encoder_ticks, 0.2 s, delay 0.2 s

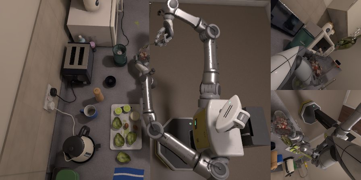R joints -38 97 53 80 -21 102 -15, 407 -498 1242, 65 74 -14, -64 44 -63, 0, tips 17 42 133, 27 56 136, 7 56 135, -11 47 60. L joints 90 -14 -66 56 -159 19 -38, 472 -546 1015, -29 -94 -18, -96 29 0, 54, tips 13 -16 134, 25 -86 135, 7 -87 135, -11 -88 132. Torso joints 630. Camera 564 184 2219, -3 -35 -94, -100 -2 4
1616,3155,2656,2962,1815,3212,1877,0,17,42,133,27,56,136,7,56,135,-11,47,60,3073,1889,1292,2690,235,2261,1614,54,13,-16,134,25,-86,135,7,-87,135,-11,-88,132,630

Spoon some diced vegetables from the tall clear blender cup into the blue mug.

1616,3155,2656,2962,1814,3212,1877,0,9,60,126,23,45,132,6,49,132,-11,47,60,3072,1890,1291,2690,235,2261,1614,39,15,-44,128,24,-71,133,6,-78,133,-11,-84,131,630
